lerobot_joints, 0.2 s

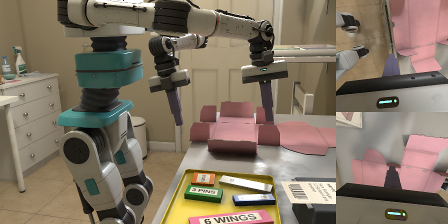R joints 83 18 -93 65 79 -76 -39, 603 -112 98, 16 0 -99, -99 3 -16, 0. L joints 73 -6 -98 102 60 -91 18, 315 -101 69, 21 0 -98, 98 -3 21, 0. Torso joints 391. Base. Camera 508 -1043 361, -23 94 -26, 97 23 -4
{"right_j1.pos": 82.6, "right_j2.pos": 18.0, "right_j3.pos": -93.1, "right_j4.pos": 65.4, "right_j5.pos": 78.8, "right_j6.pos": -76.3, "right_j7.pos": -38.9, "right_grip.pos": 0, "left_j1.pos": 72.9, "left_j2.pos": -6.0, "left_j3.pos": -98.4, "left_j4.pos": 101.8, "left_j5.pos": 60.3, "left_j6.pos": -91.2, "left_j7.pos": 17.9, "left_grip.pos": 0, "t1.pos": 391.0, "forward.pos": 0.0, "left.pos": 0.0, "turn_left.pos": 0.0}

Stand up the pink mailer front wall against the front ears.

{"right_j1.pos": 82.6, "right_j2.pos": 17.6, "right_j3.pos": -93.1, "right_j4.pos": 65.0, "right_j5.pos": 78.8, "right_j6.pos": -76.4, "right_j7.pos": -39.0, "right_grip.pos": 0, "left_j1.pos": 72.6, "left_j2.pos": -5.7, "left_j3.pos": -98.5, "left_j4.pos": 102.0, "left_j5.pos": 60.0, "left_j6.pos": -90.9, "left_j7.pos": 18.2, "left_grip.pos": 1, "t1.pos": 391.0, "forward.pos": 0.0, "left.pos": 0.0, "turn_left.pos": 0.0}
